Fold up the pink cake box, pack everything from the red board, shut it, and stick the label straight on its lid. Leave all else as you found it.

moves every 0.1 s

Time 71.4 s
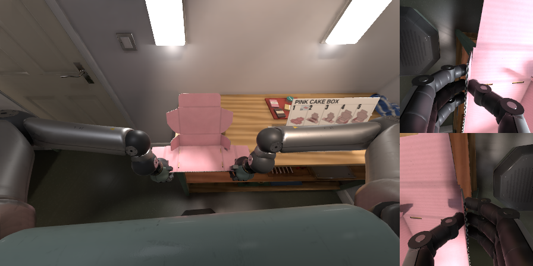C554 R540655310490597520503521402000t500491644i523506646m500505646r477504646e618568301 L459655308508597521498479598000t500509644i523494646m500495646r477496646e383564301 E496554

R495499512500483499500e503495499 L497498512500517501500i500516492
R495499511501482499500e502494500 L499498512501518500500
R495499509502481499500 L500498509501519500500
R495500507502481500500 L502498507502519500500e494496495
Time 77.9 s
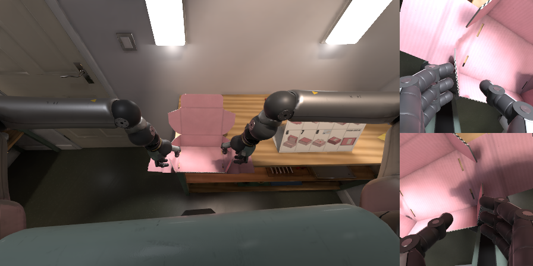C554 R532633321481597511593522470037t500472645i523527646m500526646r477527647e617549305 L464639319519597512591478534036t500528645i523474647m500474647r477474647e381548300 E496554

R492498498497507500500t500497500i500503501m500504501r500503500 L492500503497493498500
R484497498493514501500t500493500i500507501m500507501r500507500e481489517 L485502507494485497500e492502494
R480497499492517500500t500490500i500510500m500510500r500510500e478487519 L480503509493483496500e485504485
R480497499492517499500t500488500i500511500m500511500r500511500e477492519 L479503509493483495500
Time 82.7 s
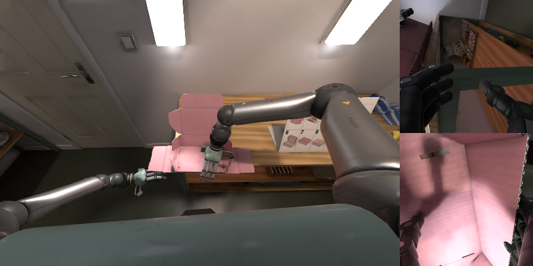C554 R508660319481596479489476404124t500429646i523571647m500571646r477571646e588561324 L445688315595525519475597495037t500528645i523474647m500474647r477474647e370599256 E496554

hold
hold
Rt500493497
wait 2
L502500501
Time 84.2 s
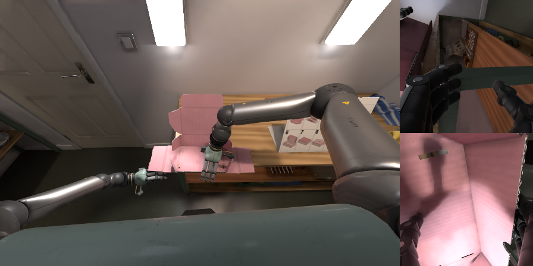C554 R508660319482596479489476404126t500428646i523571647m500571646r477571646e588561325 L446687316595526519475597495045t500548647i523485648m500485648r477485648e371599256 E496554

Lt500507501
Lt500508500
Rt500492496 Lt500509500
Lt500508500
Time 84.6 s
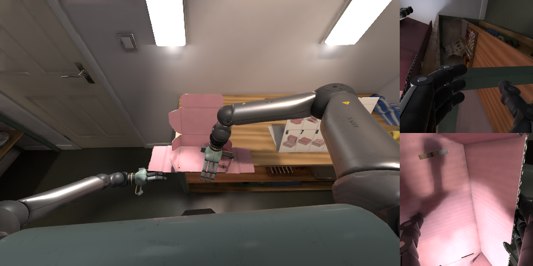C554 R508660319482596479489476404125t500428646i523571647m500571646r477571646e588561325 L446687316595526519475597495047t500556648i523492647m500491647r477491646e371599256 E496554

Lt500508500
Lt500508499
Lt500508499
Lt500509498
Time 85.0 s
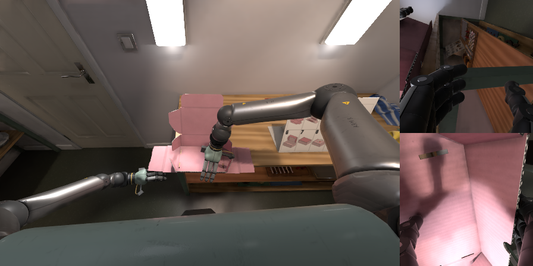C554 R508661319482596478489476404126t500428645i523571647m500571647r477571646e588561325 L446687316595526519475597495057t500566648i523492647m500492647r477491646e371599256 E496554

L499490500t500509498
L498474500500501500500t500509497
L497462500500503500500e482473497
L497457500500504501500e481469498
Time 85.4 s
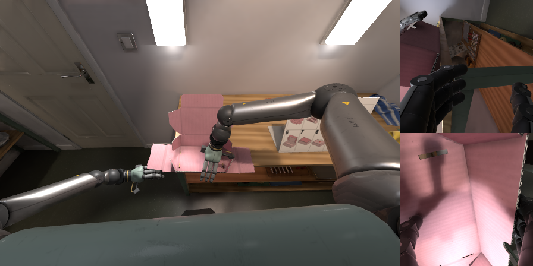C554 R508660319482596478489476404126t500427645i523571647m500571646r477571646e588561325 L445676315595526517474597495067t500576645i523492647m500492647r477492646e366593255 E496554

L498455502500504501500
L499455502500505502500r500500501
L499453502500506503500
L499453503500506504500
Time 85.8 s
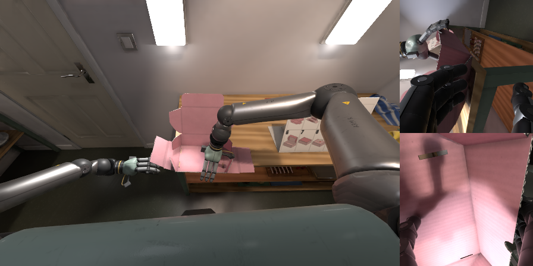C554 R508660319482596478489476404126t500425644i523571647m500571646r477571646e588561324 L444656316595530510470595497066t500577644i523492647m500494646r477492647e359579252 E496554

Rt500496499 L500458508500507503500m500497501
L502467517502507502500m500496502
Rt500497499 L503477529504507501500m500495502r500500499
Rt500498499 L504490538506506500500m500494502
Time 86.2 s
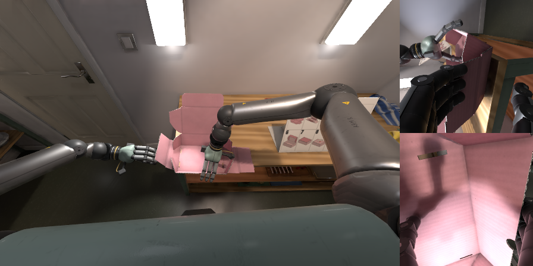C554 R508660319481596478489476404126t500425644i523571647m500571646r477571646e588561325 L444644323595533503467594503068t500577644i523492647m500492647r477492647e358574257 E496554

Rt500498500 L505498542508507498500m500496501
Rt500499500 L506502540510509497500m500498500
Rt500499500r500499500 L508502533512510497500m500501499
Rt500499500 L510501525514510497500m500503498
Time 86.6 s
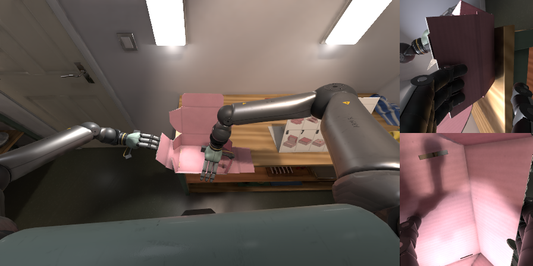C554 R508660319482596479489476403126t500426644i523571647m500571646r477571646e588561324 L446644340596528494474594523070t500577644i523492647m500490647r477493646e367578274 E496554

Rt500499500 L510501519515510497500m500503499r500499501
Rt500500499 L509501519515511497500
Rt500500499 L509501519514511497500r500497502
Rt500501500 L510500518514511497500r500497502
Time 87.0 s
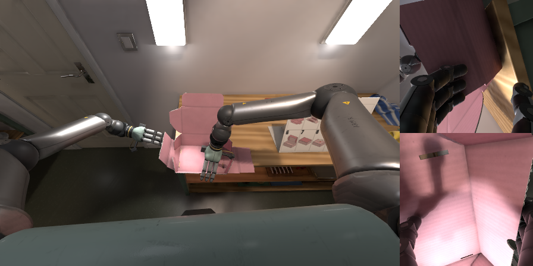C554 R508660319482596479489476403126t500426644i523571647m500571646r477571646e588561324 L449644348595525485484587547067t500577644i523492647m500492646r477492647e376577289 E496554

Rr500499501 L512500517514511496500r500497502
Rt500501501m500499500 L516500516512510493500
L521499512507509489500r500499500
Rt500502501 L526497506501506485500r500500499
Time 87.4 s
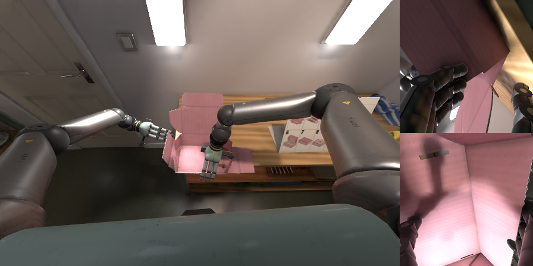C554 R508660319481596479489476404126t500426644i523571647m500571646r477572647e588561324 L456644354595515474503580560067t500577644i523492647m500493646r477490648e390577301 E496554

L528497502496504483500m500499501r500501498
Rr500498501 L527497502494504483500m500498502r500501499
Rt500503502 L521497501496503487500m500497502
L512499500498501493500m500496502
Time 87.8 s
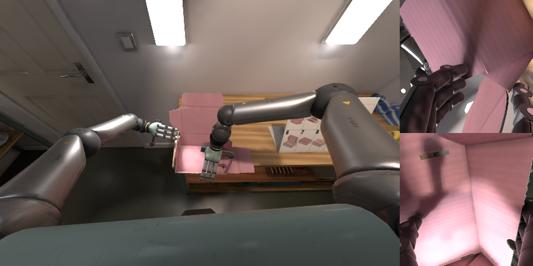C554 R507660319481596479489476403126t500427645i523571647m500571646r477572647e587561324 L465642355595494469523580555068t500577644i523492647m500492647r477491647e405587306 E496554

Rr500497501 Lm500497501r500501500
Lm500498500
Rt500503501r500497500 Lm500500499
Lm500501498
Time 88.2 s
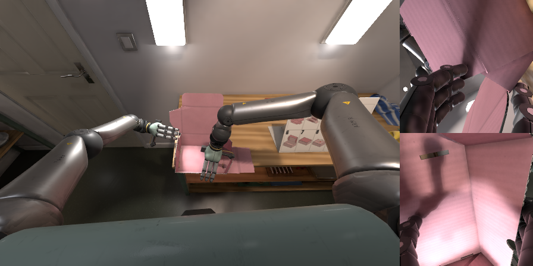C554 R508660319481596479489476403126t500427645i523571647m500571646r477570647e588561324 L466642355595492469524580554070t500577644i523492647m500490647r477492647e407589306 E496554

Rt500504501 L501499498m500503497
Lm500505497
L501500498t500502499m500506498
Rr500499501 Lt500505498m500505501
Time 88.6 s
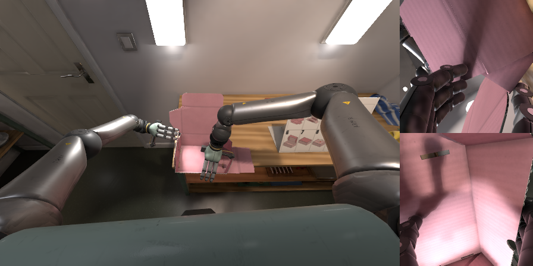C554 R508660319481596479489476403126t500427645i523571647m500571646r477570646e588561324 L466642354595492469524580554066t500578644i523492647m500494644r477492647e406589305 E496554

Lt500505497
Rr500499501 Lt500499500m500502502
Rt500504502 Lt500496502m500497503
R501506498495501500500 L501499498t500496502m500494503
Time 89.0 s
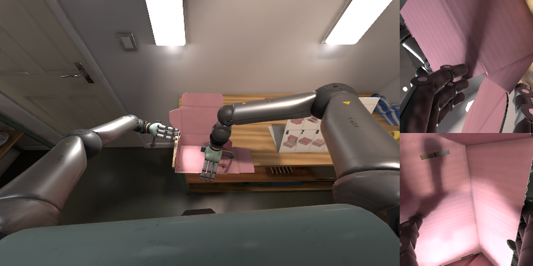C554 R508660319481596479489476403126t500427645i523571647m500571646r477571647e588561324 L466642354595493469524581554066t500579644i523492647m500495647r477492647e406589305 E496554

R498506499495507500500 L502498493m500490502
R494506500496514501500t500504501 L503496488499500501500m500490500
R492506500496517501500t500504501r500499500 L503495485499499502500t500502499m500492499
R492506500495517501500r500501500 L503494484499499503500t500505497m500495498
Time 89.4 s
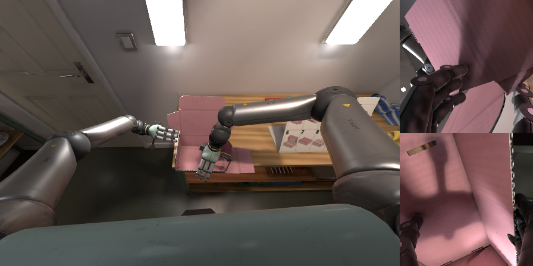C554 R504660320477596483470476407125t500428645i523571647m500571646r477570647e588563323 L466641350595494470522581554076t500579643i523492647m500485647r477494646e399587303 E496554

R492506501495517501500 L503496483498498503500t500504498m500502498r500498501
R493506502496516501500t500502501 L503496485498498503500t500501500m500506499r500494502
R497506501496511501500 L503496491t500496503m500506500r500490504
R500506500t500499500 L503497496t500491505r500486505
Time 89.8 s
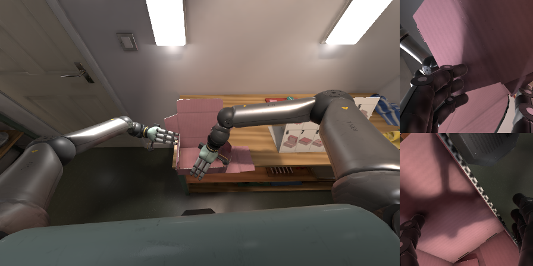C554 R502660321474596487455476414123t500430646i523571647m500571646r477575646e589565323 L467639346596497473517583553074t500581643i523492647m500490646r477497644e391586298 E496554

Rr500495501 Lt500493503m500503500r500493503
Rt500499500 Lt500493502r500488505
Rt500498500r500494502 Lt500495501r500485506
Rr500494502 Lr500482506
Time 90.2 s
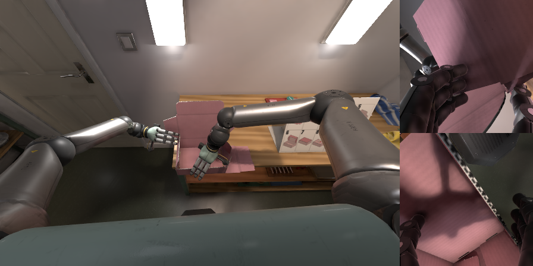C554 R501660321474596487455476414123t500430646i523571647m500571646r477573645e589565322 L467639346596497473517583553066t500575645i523492647m500492646r477497644e390586297 E496554

Rt500497499r500494502 Lr500481506
Rr500494502 Lr500481506
Rt500496499r500494502 L503500492500498501500
Rr500494502 L502500488501495504500r500514495
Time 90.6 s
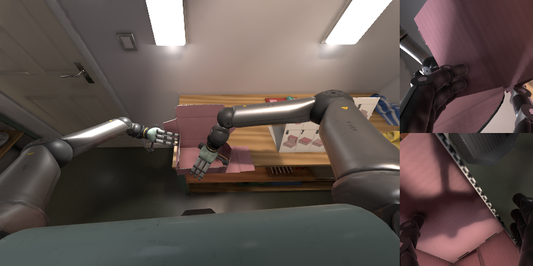C554 R501660321474596487455476414124t500429645i523571647m500571646r477571646e589565323 L467639344597498475515583553064t500574645i523492647m500492646r477479650e388586296 E496554

Rt500496499r500494503 L503500486501494507500m500499501r500515495
L504500488501493510500r500511496
Rt500496499 L507501491500494512500r500506498
L509501494500495514500r500503500
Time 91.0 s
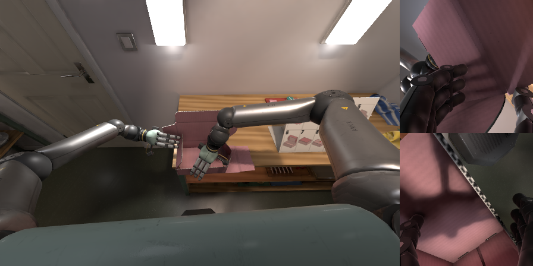C554 R501660320474596487455476414124t500429646i523571647m500571646r477572646e589565323 L469639341598511483501582557068t500577644i523492646m500491647r477493646e379587285 E496554

Rr500493503 L511501495499495515500m500501500r500500501
Rt500495498 L511501495499495515500
Rr500492502 L509501496499497510500
L506501496498498505500
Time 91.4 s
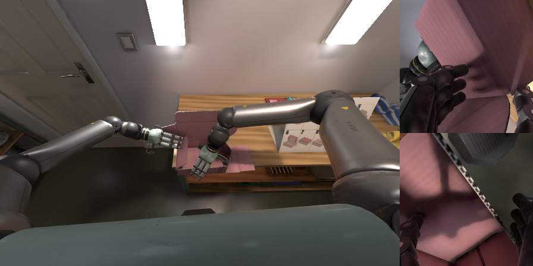C554 R501660320474596487455476414124t500429645i523571647m500571646r477572646e589565323 L472640340595529489482579558068t500578643i523494645m500492647r477493647e374585282 E496554

Rt500495498r500492502
hold
hold
Rt500495498 L507501497498498505500
L512502498499495513500
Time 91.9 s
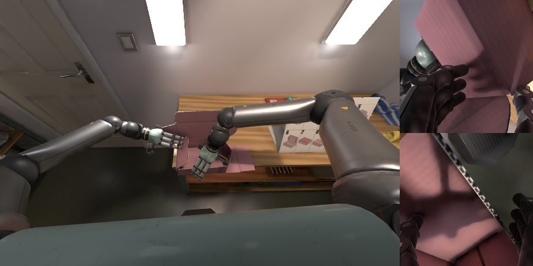C554 R501660320474596487455476414125t500428645i523571647m500571646r477570646e589565323 L473640340594533491478579558068t500578643i523494646m500492647r477493647e374584281 E496554

Rt500494498 L515505498502494517500e497491502
L517507495505496517500
Rt500497499r500495502 L517509493507499518500
Rr500497502 L515510493507501519500
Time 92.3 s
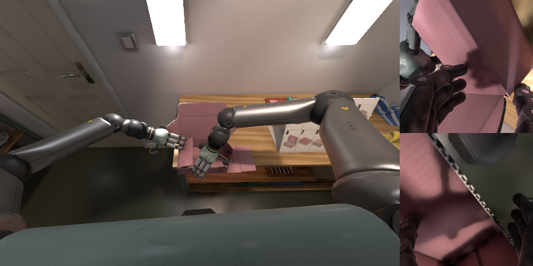C554 R502661321474596487454476415126t500425644i523571647m500571646r477568647e590565323 L476642341586551500459568561068t500578643i523492646m500492647r477493647e373581281 E496554

Rt500499500 L513511493506500518500
Rt500500501r500497501 L511512494505498516500
Rt500501500r500497501 L507511495502492511500i500498502r500499500
Rt500501500 L503508496499486505500i500498502
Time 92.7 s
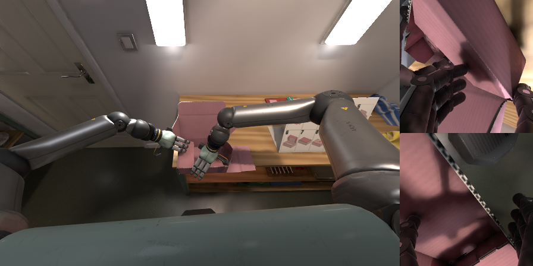C554 R502661321474596487454476415126t500425644i523571647m500571646r477569647e589566323 L478646340570570512441549564069t500579643i523492646m500492647r477493647e373580283 E496554

Rt500502500 L500507496497483502500i500498502
Rt500502501r500497501 L499507496495482503500
L500506498492484505500i500502500
Rt500503502 L501507498488487507500i500505498
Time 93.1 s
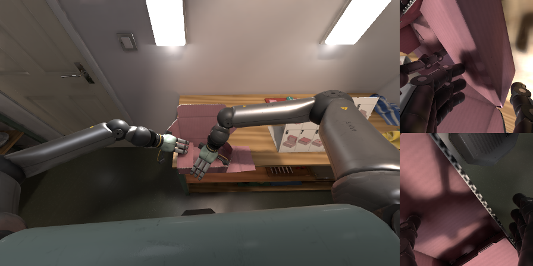C554 R502661321474596487454476415126t500425644i523571647m500571646r477571647e589565323 L478648339563574523425549544064t500574645i523489648m500492647r477492647e372581281 E496554

L501506498486489508500i500507496
Rt500504502 L500506498485489508500i500508495
L499506498485490508500i500509495
L499506498485490509500i500509495
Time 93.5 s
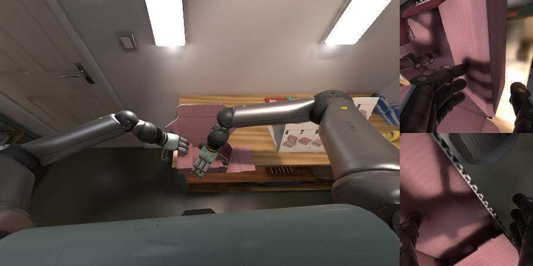C554 R501661321474596487454476414126t500426645i523571647m500571646r477571646e588565323 L477650338551585515414548520064t500574645i523492646m500492647r477492647e377581289 E496554

Rt500504501 L499506498486490509500i500508497
L498506498486490508500i500506498
L498507498488491511500i500504500e523493524
Rt500504502r500495502 L497509497492494515500i500502502e527487528
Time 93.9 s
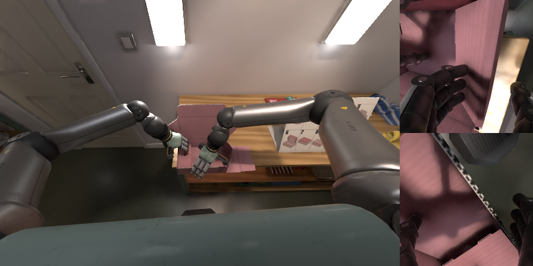C554 R501661321474596487454476414126t500426644i523571647m500571646r477572646e588565323 L476652337537593504407537498064t500574645i523494645m500492647r477492647e386579298 E496554

Rt500505502 L495510497496498517500i500500503e529483528
L492511498498500518500i500498503e529481526
Rr500494502 L492509500500500513500i500497502m500500499e522486518
Rt500505502 L496504500500500506500i500497499
